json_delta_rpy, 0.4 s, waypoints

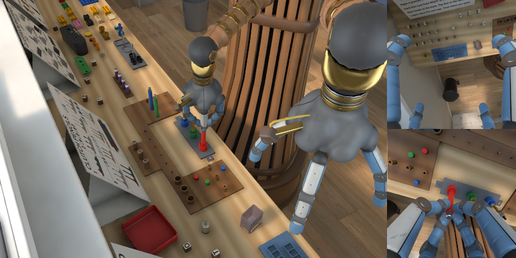R 507 -26 135, 0 1 -100, -88 -48 -1, 10, tips 0 -17 180, 11 5 177, -2 13 177, -15 5 178. L 848 359 480, 0 0 -100, 0 -100 0, 195, tips 0 110 179, 110 0 179, 0 -110 179, -110 0 179. Camera 1302 361 1020, -61 -33 -72, -45 89 -2

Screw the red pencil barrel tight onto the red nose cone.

{"right": {"position": {"x": 0.2, "y": -0.7, "z": -0.7}, "rotation": {"roll": -0.1, "pitch": 0.0, "yaw": 2.0}, "grip": 0.00, "thumb": {"thumb_x": 0.0, "thumb_y": 12.0, "thumb_z": -7.2}, "index": {"index_x": -9.7, "index_y": -2.7, "index_z": -5.8}, "middle": {"middle_x": 1.9, "middle_y": -12.0, "middle_z": -7.0}, "ring": {"ring_x": 13.5, "ring_y": -12.3, "ring_z": -8.0}}, "left": {"position": {"x": 0.3, "y": 0.6, "z": -0.2}, "rotation": {"roll": 0.0, "pitch": -0.1, "yaw": 0.0}}}
